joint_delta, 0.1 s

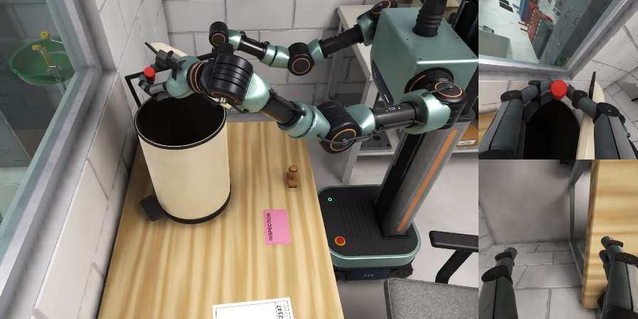R joints 57 0 58 0 -116 -90, 657 -237 102, 0 0 -100, 0 100 0, 126, tips 0 -75 146, 12 74 147, -12 74 147. L joints 90 18 44 53 -82 81, 788 283 524, 75 -58 -33, -42 -79 45, 17, tips 0 19 145, 12 -15 146, -12 -16 147. Torso joints 587. Camera 605 971 985, 0 -68 -73, -100 3 -2

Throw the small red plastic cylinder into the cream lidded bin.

R500500499500501500500 L497497533495479502485t500495498i500504498m500504498
